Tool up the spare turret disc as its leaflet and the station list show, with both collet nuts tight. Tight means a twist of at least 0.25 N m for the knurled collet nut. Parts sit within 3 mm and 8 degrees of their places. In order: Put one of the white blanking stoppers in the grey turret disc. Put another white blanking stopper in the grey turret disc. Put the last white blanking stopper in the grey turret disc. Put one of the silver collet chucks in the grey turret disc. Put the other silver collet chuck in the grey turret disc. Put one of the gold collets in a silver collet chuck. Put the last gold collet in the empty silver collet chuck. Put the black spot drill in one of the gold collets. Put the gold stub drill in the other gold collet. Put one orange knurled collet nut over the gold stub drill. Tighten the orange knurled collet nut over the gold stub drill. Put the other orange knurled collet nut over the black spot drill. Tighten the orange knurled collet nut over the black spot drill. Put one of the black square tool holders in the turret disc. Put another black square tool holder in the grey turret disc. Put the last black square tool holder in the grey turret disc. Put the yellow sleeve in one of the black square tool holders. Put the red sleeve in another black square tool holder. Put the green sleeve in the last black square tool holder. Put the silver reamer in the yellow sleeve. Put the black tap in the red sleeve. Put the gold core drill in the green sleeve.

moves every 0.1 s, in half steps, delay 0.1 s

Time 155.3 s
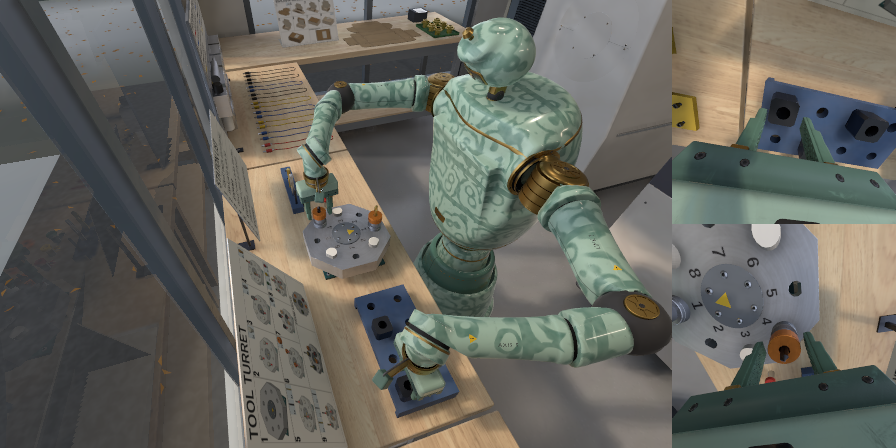C547 R484678427500600499412500453053e501618498 L535683309500600500472500596048e607616308

R502500502502380500500
R503500503502380502500
R502500502500378502500
R502498502500378502500
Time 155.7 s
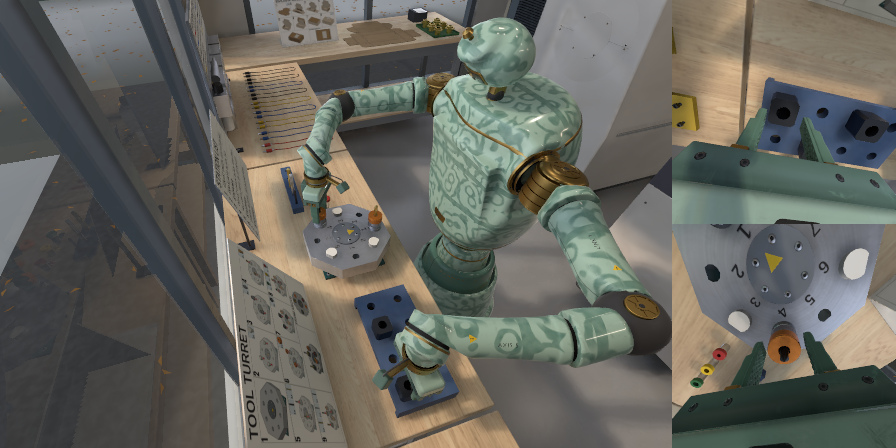C547 R484678427500600499481500402053e501625498 L535683309500600500472500596048e607616308

R500498502500380500500
R500500502502380500500
R500500502500380502500
R502500502500380502500
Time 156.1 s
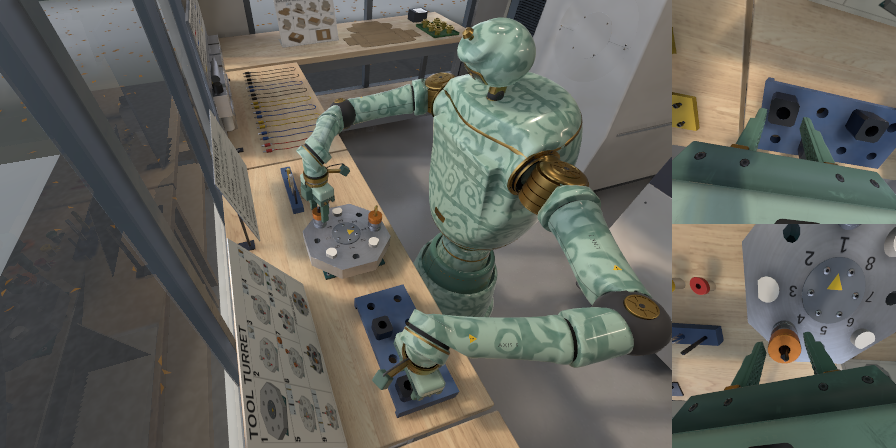C547 R484678428501600500565499424053e502631498 L535683309500600500472500596048e607616308

R500500502500380502500
R500500500500380502500
R500500500502406500500
R500500500502454500500
